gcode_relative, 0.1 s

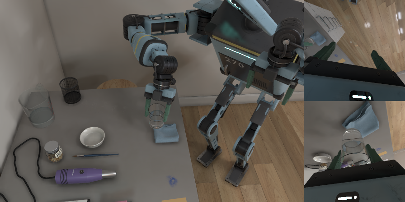R 562 -138 105, 42 15 -89, -34 94 0, 68. L 405 188 319, 0 0 -100, 0 100 0, 110. Camera 1143 350 917, -54 -48 -69, -66 75 0

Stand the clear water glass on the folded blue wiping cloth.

T1 G91 G1 X-5.1 Y9.8 Z-3.6 A0.0 B0.0 C0.0 S63.6
